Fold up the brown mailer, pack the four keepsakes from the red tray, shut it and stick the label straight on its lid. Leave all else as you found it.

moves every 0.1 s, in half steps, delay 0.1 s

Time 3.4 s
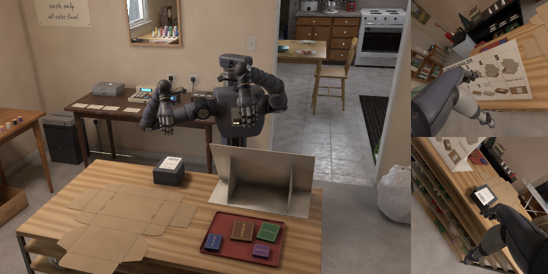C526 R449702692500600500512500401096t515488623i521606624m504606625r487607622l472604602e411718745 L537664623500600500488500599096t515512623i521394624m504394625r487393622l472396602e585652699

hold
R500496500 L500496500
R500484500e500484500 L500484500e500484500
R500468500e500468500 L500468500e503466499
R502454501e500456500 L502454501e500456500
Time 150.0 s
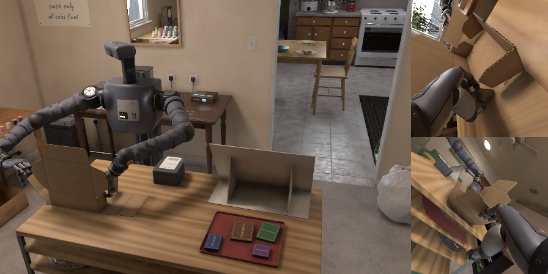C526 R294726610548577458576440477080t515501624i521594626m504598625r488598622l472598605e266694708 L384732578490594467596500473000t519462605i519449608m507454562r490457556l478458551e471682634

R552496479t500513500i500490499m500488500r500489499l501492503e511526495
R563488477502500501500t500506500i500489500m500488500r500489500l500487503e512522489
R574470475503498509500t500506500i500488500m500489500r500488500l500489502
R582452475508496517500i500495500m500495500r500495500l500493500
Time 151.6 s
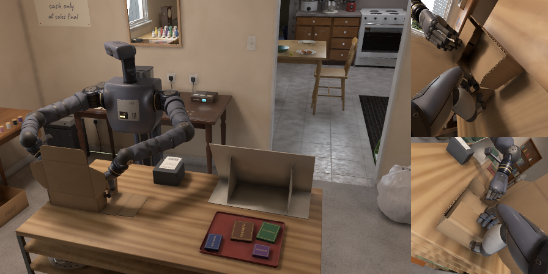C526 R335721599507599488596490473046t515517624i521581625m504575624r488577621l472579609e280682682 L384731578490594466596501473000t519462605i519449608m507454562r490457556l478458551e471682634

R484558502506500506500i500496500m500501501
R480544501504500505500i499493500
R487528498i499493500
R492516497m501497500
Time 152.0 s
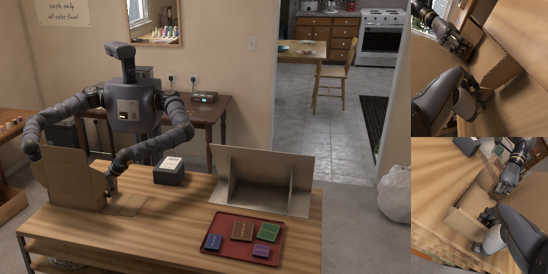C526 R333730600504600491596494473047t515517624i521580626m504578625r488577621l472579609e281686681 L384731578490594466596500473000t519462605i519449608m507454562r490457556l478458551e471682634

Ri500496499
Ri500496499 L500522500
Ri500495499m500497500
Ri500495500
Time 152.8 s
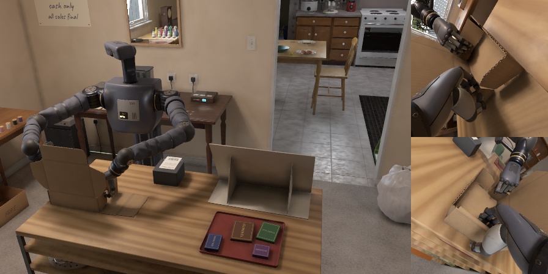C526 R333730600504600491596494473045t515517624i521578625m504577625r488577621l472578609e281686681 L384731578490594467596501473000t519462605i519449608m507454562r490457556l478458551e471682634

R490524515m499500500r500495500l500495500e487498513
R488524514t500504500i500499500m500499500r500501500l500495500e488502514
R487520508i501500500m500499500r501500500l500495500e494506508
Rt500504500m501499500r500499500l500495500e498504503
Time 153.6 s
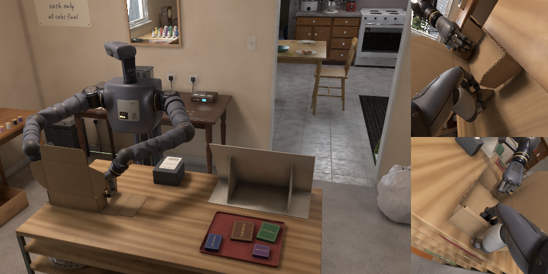C526 R332732602504599490596494473039t515527624i521582625m504581625r487578622l473571609e279686683 L384731578490594467596501473000t518462605i519449608m507454562r490457556l478458551e471682634

R489520502t500503500i500499500m500499500
R490522501t500503500i500499500m500499500r500499500l499500500
R490524501t500503500i500499500m500499500r500499500l500499500
R490524501i500499500m500499500r500499500l500499500
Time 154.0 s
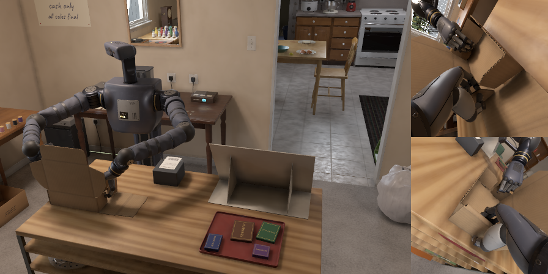C526 R332733602504599490596493473037t515531624i521583625m504582625r487579622l472573609e279687684 L384731578490594466596501473000t518462605i519449609m507454562r490457556l478458551e471682634

R490520501t500502500i500499500m500499500r500499500
Ri500499500m500499500r500499500l500499500
Rt499502500i500499500m500499500r500499500
Rt499502500i500499500r500499500
Rt500502500i500499500m501500500r500499500l501499500
Rt501507498i500494500m501497500l501506500
Rt502519492i500487499m500493499r501497500
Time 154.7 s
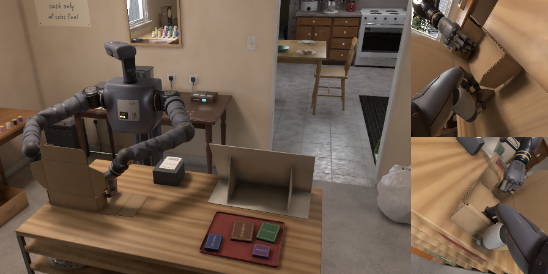C526 R332734602504599490596493473035t515534624i521584625m504584625r487581622l472574609e279687684 L384731578490594467596501473000t518462605i519449609m507454562r490457556l478458551e471682634

Rt504529486i499480498m500488498r501495499l500503500
Ri499480497r501494499l500501500
Ri499480497m500489498r500494499l500499500
Rr500494500
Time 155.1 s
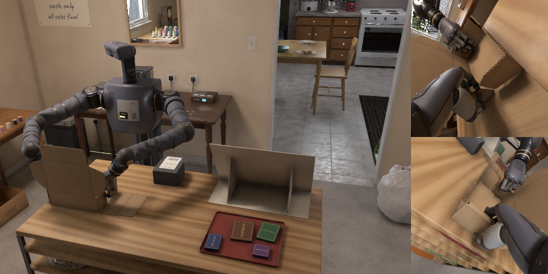C526 R331735602504599491596494473028t515539622i521582625m504582625r488580621l473579609e279687684 L384731578490594467596501473000t518462605i519449609m507454562r490457556l478458551e471682634

hold
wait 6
R502506497499502502500t502513495i500491499m500495499r500497500
R509502494495504504500t500501500i500499500m500499500r500499500
R506498492484502506500t500501500i499500500m500499500r501500500l500498500
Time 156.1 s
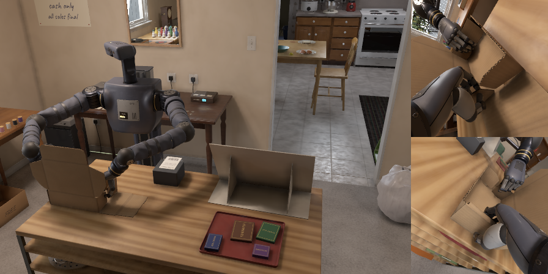C526 R332735602504599490596494473028t515538623i521581625m504581625r487579621l473578609e279687684 L384731578490594467596501473000t518462605i519449608m507454562r490457556l478458551e471682634

R501496491474502509500i499500500m500500501r500501500l500496500
R498496489470500509500i500499500m500499500r499500500l500497500
R498494489470500509500r499500500
R497494491470500509500t499507498m500499499r500497500
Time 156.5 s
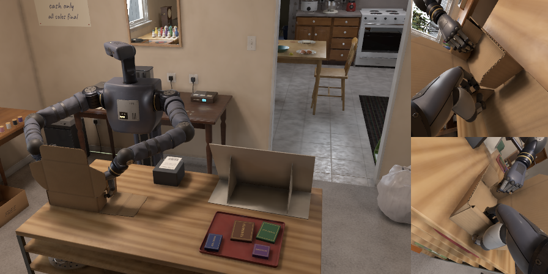C526 R332734601498597474596495473033t516533624i520582625m504581625r487579622l473575609e275687688 L384731578490594467596501473000t518462605i519448608m507454562r490457556l478458551e471682634

R497494491470500509500t499508497r501495500
R495496489468500508500i500498500r500494500e482498527
R495496489467500509500t499509497r500496500e483498525
R495496489467500509500t499498500i500499501m500498501r500499500e486498522
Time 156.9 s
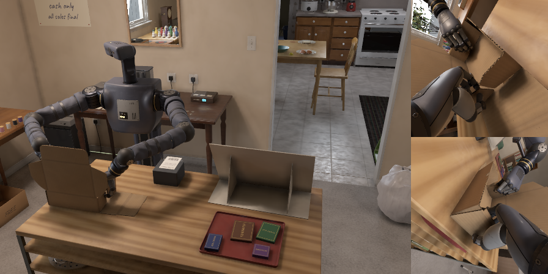C526 R331732598491588453596495474032t516534624i521582625m504581624r487576622l473575609e272687693 L384731577490594467596501473000t518462605i519448608m507454562r490457556l478458551e471682634

R495496489467500509500t499495501m500496501r500501500e487506523
R495496489467500509500t499495501i500499500m500496501
R493500493470500509500t500496501i500500499m500495500
R495502497481500507500t500498500m500499500r500499500l500502500
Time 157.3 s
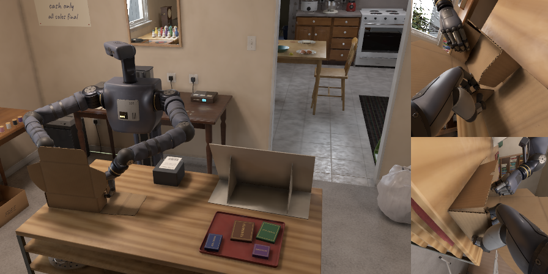C526 R330730596486573433597496475034t515531624i521583626m504577626r487576622l473575609e269688698 L384732577490594467596500473000t518462605i519449608m507454562r490457556l478458551e471682634

R497502498t500492500i500487500m500495500r500497500l499500500
Ri500484500m501494499l500499500
Ri500484500m501494499l500499500
Ri500488499m500499500
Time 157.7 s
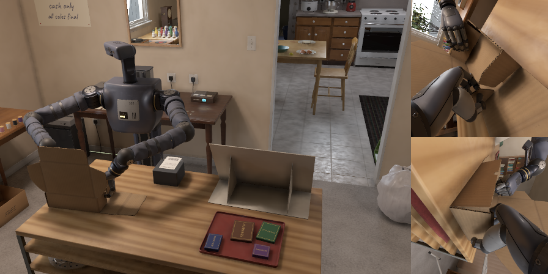C526 R329729595484567427597497475036t515524624i521577626m504573625r487573622l472575609e268689699 L384732577490594466596500473000t518462605i519449608m507454562r490457556l478458551e471682634

Ri499489498
Ri499490498
Rt500504500i499492499m500496500r500495500l500496500
Rt500505500i500496499m500495500l500495500 Lt503481488
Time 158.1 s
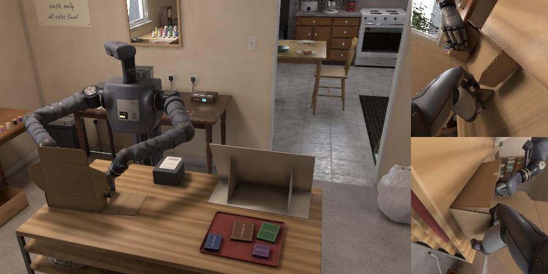C526 R329729595484567427597497475035t515522624i521572626m504571625r487573622l473575609e268689699 L384732577490594466596500473000t518462605i519449608m507454562r490457556l478458551e471682634

R492504497t500505500i500497499m500495500r500494500l500495500
R492510497t500504500i500497499m500499500r500494500l500495500
R491516499t500504500i500498500r500494500l500495500
R491522499t500504500r500494500l500495500
